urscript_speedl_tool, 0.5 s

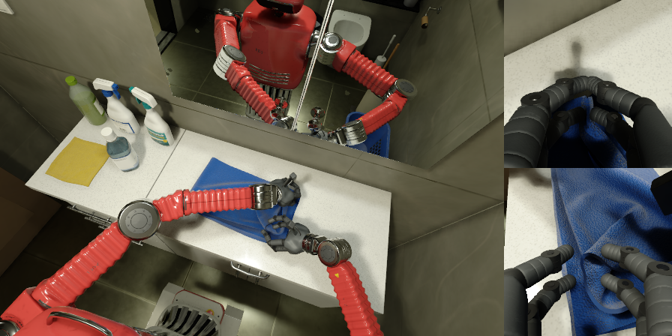R 106 865 246, -66 62 42, 54 0 84, 27, tips 19 -22 147, 18 22 147, -18 22 147, -18 -21 147. L 195 869 398, 57 71 42, 59 0 -81, 0, tips 18 4 147, 18 -5 148, -18 -9 145, -18 9 145. Camera 922, 4 87 49, 100 -5 0

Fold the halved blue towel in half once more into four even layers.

speedl(in_tool([-0.003, 0.002, 0.003, 0.00, 0.00, 0.00]), a=5) # right
rq_move(218) # right
set_thumb([0.000, 0.009, -0.003]) # right
set_index([0.000, -0.013, -0.004]) # right
set_middle([0.000, -0.015, -0.005]) # right
set_ring([0.000, 0.014, -0.004]) # right
speedl(in_tool([0.000, 0.000, 0.000, 0.00, 0.00, 0.00]), a=5) # left
rq_move(254) # left
set_thumb([0.000, 0.000, 0.000]) # left
set_index([0.000, 0.000, 0.000]) # left
set_middle([0.000, 0.000, 0.000]) # left
set_ring([0.000, 0.000, 0.000]) # left
